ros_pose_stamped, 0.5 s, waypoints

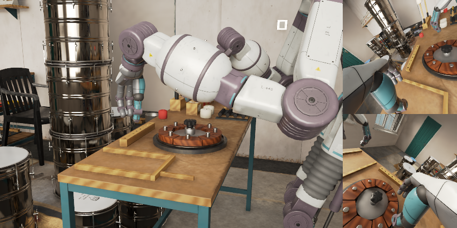R 462 21 164, 1 0 -100, 99 15 1, 63, tips 21 16 153, 33 99 154, 9 100 154. L 571 385 165, 0 0 -100, -76 65 0, 57, tips 21 -19 153, 34 -96 155, 9 -97 155. Camera 103 1283 390, 34 -91 -22, -94 -35 1
right_pose: {position: {x: 0.4624, y: 0.0205, z: 0.1639}, orientation: {x: 0.652, y: 0.758, z: 0.002, w: 0.004}}
right_gripper: {position: 0.0628}
right_thumb: {thumb_x: 0.0211, thumb_y: 0.0164, thumb_z: 0.1526}
right_index: {index_x: 0.0333, index_y: 0.0993, index_z: 0.1542}
right_middle: {middle_x: 0.0087, middle_y: 0.0998, middle_z: 0.1543}
left_pose: {position: {x: 0.5712, y: 0.3852, z: 0.1652}, orientation: {x: -0.421, y: 0.907, z: 0.000, w: 0.002}}
left_gripper: {position: 0.0565}
left_thumb: {thumb_x: 0.0214, thumb_y: -0.0194, thumb_z: 0.1531}
left_index: {index_x: 0.0337, index_y: -0.0962, index_z: 0.1547}
left_middle: {middle_x: 0.0090, middle_y: -0.0966, middle_z: 0.1546}

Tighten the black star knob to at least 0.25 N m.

right_pose: {position: {x: 0.4562, y: -0.0971, z: 0.1654}, orientation: {x: 0.517, y: 0.856, z: 0.001, w: 0.002}}
right_thumb: {thumb_x: 0.0206, thumb_y: 0.0160, thumb_z: 0.1525}
right_middle: {middle_x: 0.0087, middle_y: 0.0997, middle_z: 0.1544}
left_pose: {position: {x: 0.5710, y: 0.3857, z: 0.1649}, orientation: {x: -0.421, y: 0.907, z: 0.000, w: 0.001}}
left_thumb: {thumb_x: 0.0213, thumb_y: -0.0187, thumb_z: 0.1531}
left_index: {index_x: 0.0337, index_y: -0.0961, index_z: 0.1547}
left_middle: {middle_x: 0.0089, middle_y: -0.0967, middle_z: 0.1546}
